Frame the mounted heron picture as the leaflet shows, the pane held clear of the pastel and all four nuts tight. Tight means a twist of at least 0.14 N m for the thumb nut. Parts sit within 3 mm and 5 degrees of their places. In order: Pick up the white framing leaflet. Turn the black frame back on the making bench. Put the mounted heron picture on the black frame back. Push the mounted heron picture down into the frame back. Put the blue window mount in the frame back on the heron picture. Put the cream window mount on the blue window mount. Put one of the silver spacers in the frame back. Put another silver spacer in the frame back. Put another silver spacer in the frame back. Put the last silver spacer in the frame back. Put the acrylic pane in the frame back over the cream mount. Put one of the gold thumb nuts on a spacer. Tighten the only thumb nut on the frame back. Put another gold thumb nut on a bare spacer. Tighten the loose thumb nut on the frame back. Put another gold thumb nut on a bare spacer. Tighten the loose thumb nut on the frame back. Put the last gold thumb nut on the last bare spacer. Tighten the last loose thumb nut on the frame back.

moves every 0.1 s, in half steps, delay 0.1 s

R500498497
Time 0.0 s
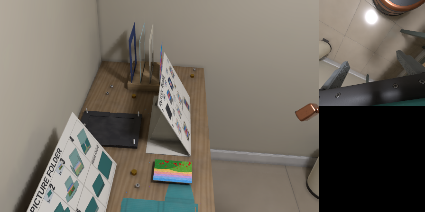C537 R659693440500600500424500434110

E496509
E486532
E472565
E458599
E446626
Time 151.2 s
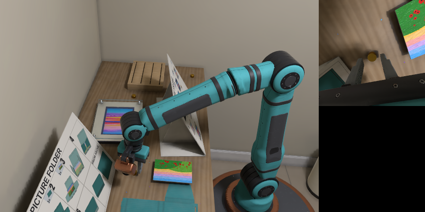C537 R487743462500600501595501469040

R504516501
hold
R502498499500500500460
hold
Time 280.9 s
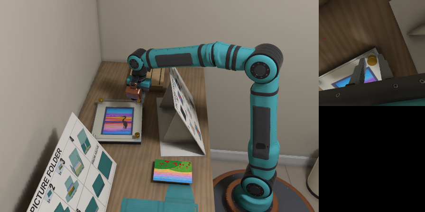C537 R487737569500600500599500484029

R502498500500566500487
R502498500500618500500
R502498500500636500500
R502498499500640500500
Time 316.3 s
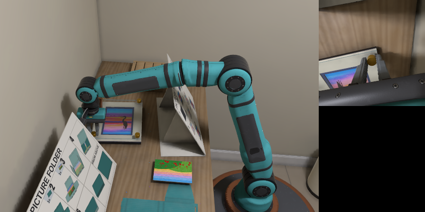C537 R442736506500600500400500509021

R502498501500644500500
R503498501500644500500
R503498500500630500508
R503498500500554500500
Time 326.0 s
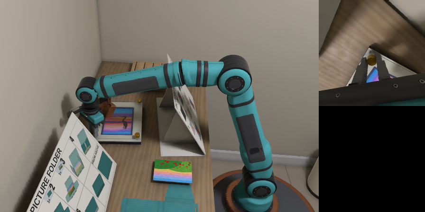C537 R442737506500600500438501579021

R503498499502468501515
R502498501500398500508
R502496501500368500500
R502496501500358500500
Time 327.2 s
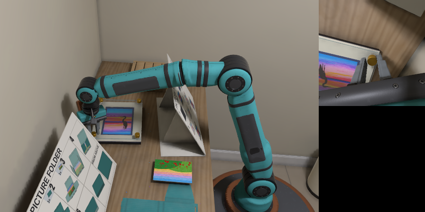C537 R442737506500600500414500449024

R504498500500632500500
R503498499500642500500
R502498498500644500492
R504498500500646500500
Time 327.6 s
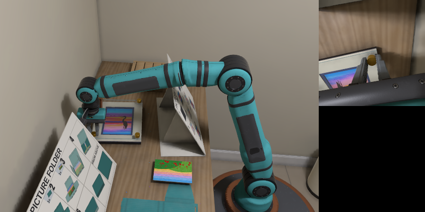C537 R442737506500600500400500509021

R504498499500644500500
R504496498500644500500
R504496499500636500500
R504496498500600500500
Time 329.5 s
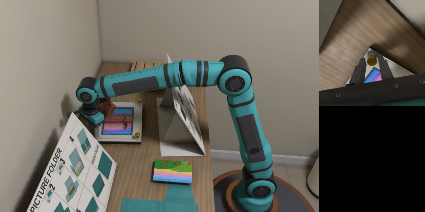C537 R442737506500600500421500562029

R502498499500356500500
R504496499501356502500
R502496500500356502500
R504496500500370502495
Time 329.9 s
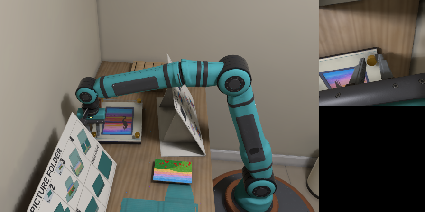C537 R441737506500600500401500485029

R502496499500446500500
R503496499500534500489
R503496499500602500500
R502496501500632500500
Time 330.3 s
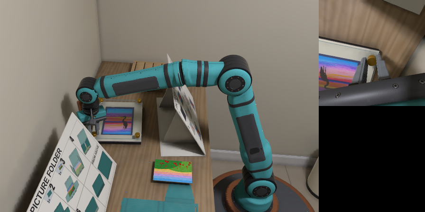C537 R442737506500600500408500462021

R502496501500642500500
R502496500500644500500
R502496500500646500500
R502496499500644500500
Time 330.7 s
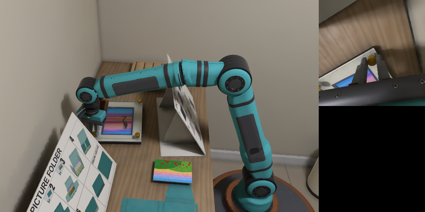C537 R442737506500600500408500539021

R504496498500644500500
R504496499500630500508
R503496500500554500500
R503496499500466500515
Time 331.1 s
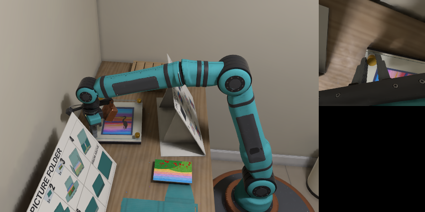C537 R441737506500600500461500592021

R503496499500398500508
R502496501500368500500
R502498501500358500500
R503498500500356500500
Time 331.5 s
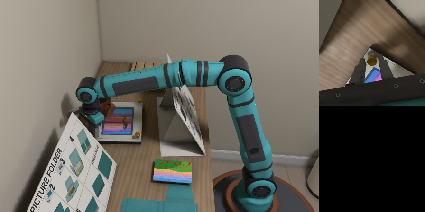C537 R442737506500600500421500562029

R503498501500356500500
R502496499501356502500
R502496500500356502500
R504496500500370502495
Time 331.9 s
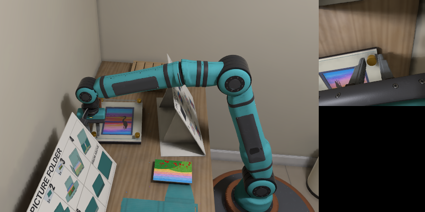C537 R441737506500600500401500485029

R504496499500446500500
R503496499500532500485
R503498499500602500500
R502498501500632500500
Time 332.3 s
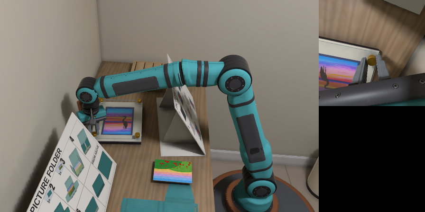C537 R442737506500600500408500462021

R502498501500642500500
R504498500500644500500
R504498500500646500500
R504498499500646500500
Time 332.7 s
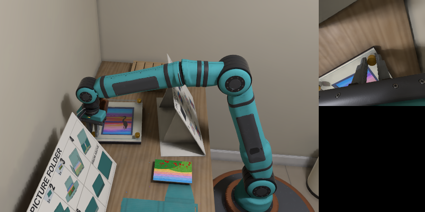C537 R442737506500600500408500539021

R502498499500644500500
R503496500500636500500
R503496500500600500500
hold
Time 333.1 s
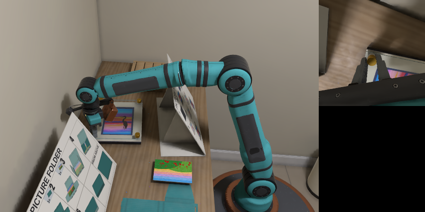C537 R442737506500600500463500593021

hold
hold
R502496500500502500500
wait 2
R502496500500500500514
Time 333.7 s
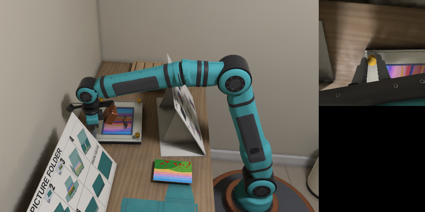C537 R442737506500600500478500597021

R502498500500494500508
R502498500500464500500
R502498499500432500500
R502498499500406500500
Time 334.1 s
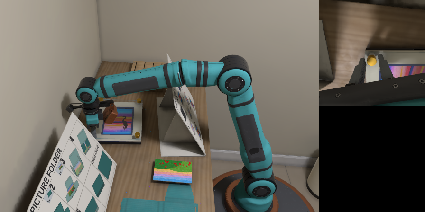C537 R442737506500600500473500596029

R503496499500400500484
R503496499500426500500
R503496500500462500500
R503496500501500501500
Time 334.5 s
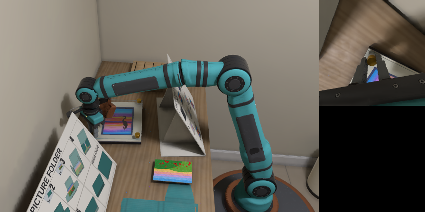C537 R442737506501600500430501571021

R503496500501524501492
R503496500500534500500
R503496500500534500500
R503496500500526500500
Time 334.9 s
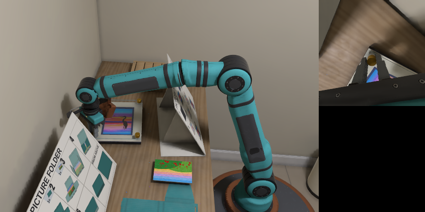C537 R442737506501600500433500574021

R503496500500518500500
hold
hold
hold
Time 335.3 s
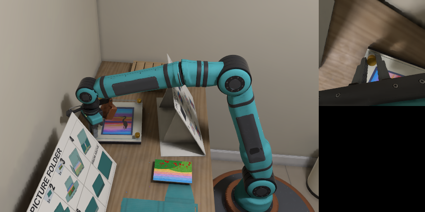C537 R442737506501600500443500582021

hold
R503496499500512500500
R503496499500524500500
R503496499500530500500
R503496499500528500500
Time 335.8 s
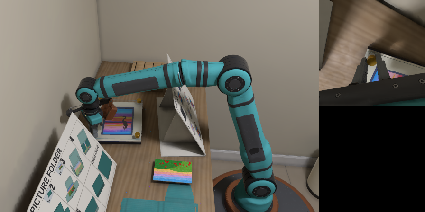C537 R442737506501600500447500585021

R503496499500520500500
R503496499500514500500
hold
hold
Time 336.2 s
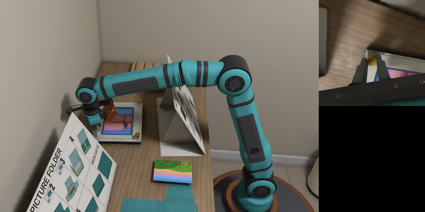C537 R442737506501600500458500591021

hold
hold
R503496499499502502514
R503496499499502502512
hold
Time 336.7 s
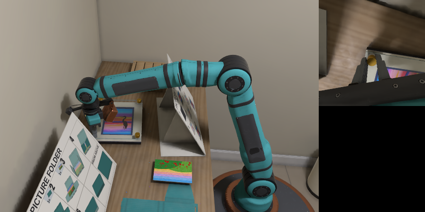C537 R442737506501600500459500591024

R502496501500500500500
hold
hold
hold
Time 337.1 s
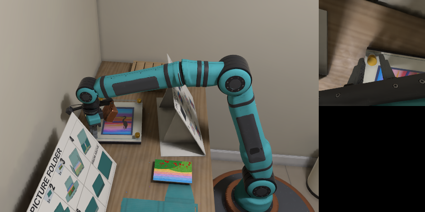C537 R442737506500600500460500592033

hold
R503474499
R503450499500500500505
R511420500
R522404501500500500515
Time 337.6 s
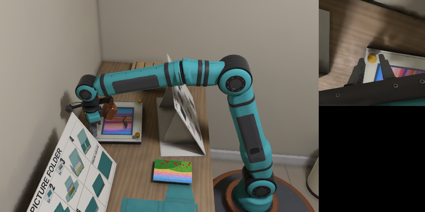C537 R442732506500600500460500591033

R539394500
R554390497500500500523
R563392495
R562396494500500500515
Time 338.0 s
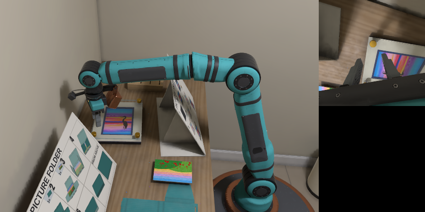C537 R447716506500600500460500592055

R553414495
R541436496
R527464499
R515480500
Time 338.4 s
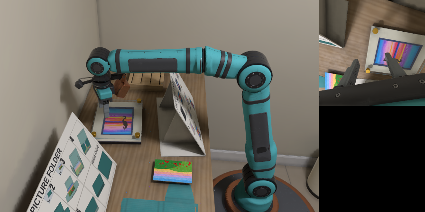C537 R455703505500600500460500592060

hold
hold
hold
hold
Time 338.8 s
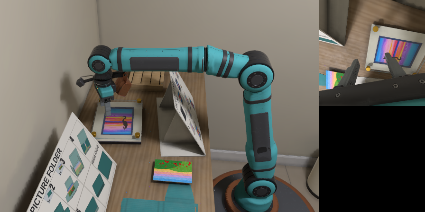C537 R456702505501600500460500592060

hold
hold
hold
hold
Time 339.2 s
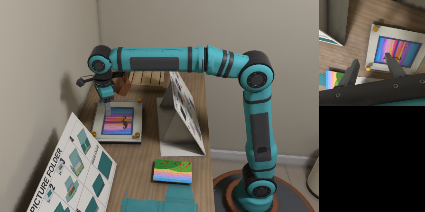C537 R456702505501600500460500592060

hold
hold
hold
hold
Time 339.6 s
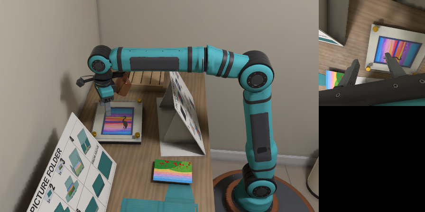C537 R456702505501600500460500592060

done
